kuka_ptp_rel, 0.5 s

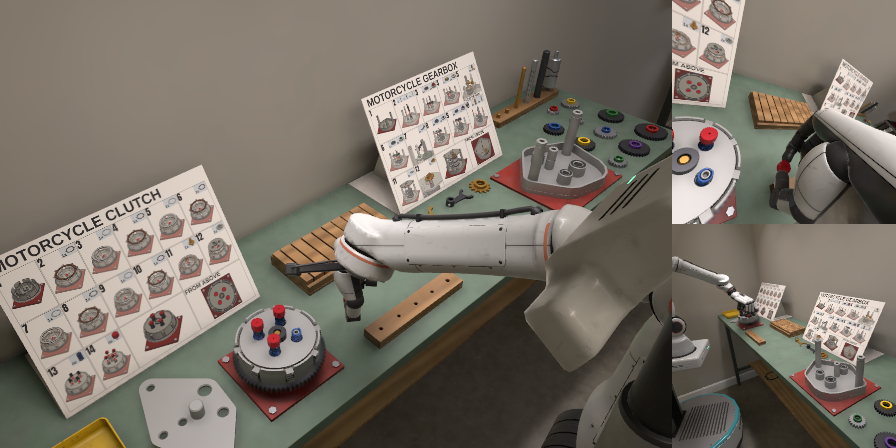R joints -32 -11 129 -56 52 63, 494 166 944, 1 -1 -100, 95 -31 1, 6, tips 24 46 154, 25 84 156, 9 64 89, -15 61 79, -31 60 72. Torso joints 415. Base. Camera -198 437 1727, 74 -26 -63, -34 -94 -1

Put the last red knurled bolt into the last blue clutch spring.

PTP_REL {A1 -13.09, A2 6.12, A3 -9.39, A4 -3.45, A5 12.40, A6 4.52}
GRIP(0.0)
